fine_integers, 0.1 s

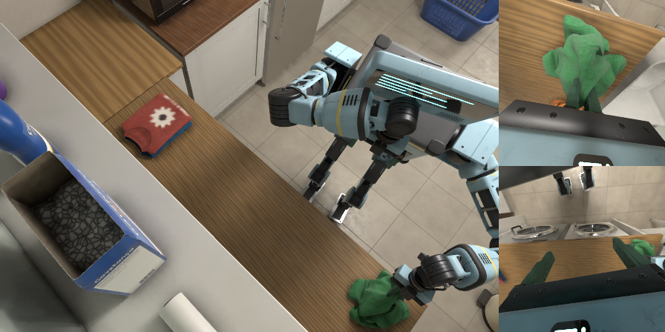R 299 1 1240, 0 0 -100, 0 100 0, 110. L 553 303 991, 37 -6 -93, 16 99 0, 10. Base. Camera 858 -67 2134, -33 -21 -92, -57 82 2
29898,131,123951,1,31411,6,11000,55261,30293,99055,2209,27508,-420,968,0,0,0

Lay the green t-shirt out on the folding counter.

29899,124,123949,6,31409,-1,11000,55257,30290,99044,2214,27495,-423,468,0,0,0
